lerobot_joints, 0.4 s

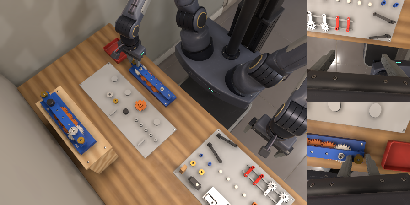R joints -5 9 -1 111 -22 64 4, 383 -243 66, 0 0 -100, 18 -98 0, 32. L joints 11 -4 1 98 -20 83 -8, 342 354 170, 0 0 -100, 0 -100 0, 110. Torso joints 381. Base. Camera 723 279 990, -26 -32 -91, -71 70 -4
{"right_j1.pos": -5.1, "right_j2.pos": 8.6, "right_j3.pos": -1.4, "right_j4.pos": 110.7, "right_j5.pos": -22.1, "right_j6.pos": 63.7, "right_j7.pos": 4.0, "right_grip.pos": 29, "left_j1.pos": 10.9, "left_j2.pos": -4.4, "left_j3.pos": 1.3, "left_j4.pos": 98.1, "left_j5.pos": -19.8, "left_j6.pos": 83.3, "left_j7.pos": -7.8, "left_grip.pos": 100, "t1.pos": 380.6, "forward.pos": 0.0, "left.pos": 0.0, "turn_left.pos": 0.0}

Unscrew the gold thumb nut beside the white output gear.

{"right_j1.pos": -8.4, "right_j2.pos": 8.7, "right_j3.pos": -4.7, "right_j4.pos": 110.3, "right_j5.pos": -21.5, "right_j6.pos": 63.9, "right_j7.pos": 44.0, "right_grip.pos": 27, "left_j1.pos": 10.9, "left_j2.pos": -4.4, "left_j3.pos": 1.3, "left_j4.pos": 98.1, "left_j5.pos": -19.8, "left_j6.pos": 83.3, "left_j7.pos": -7.8, "left_grip.pos": 100, "t1.pos": 380.6, "forward.pos": 0.0, "left.pos": 0.0, "turn_left.pos": 0.0}
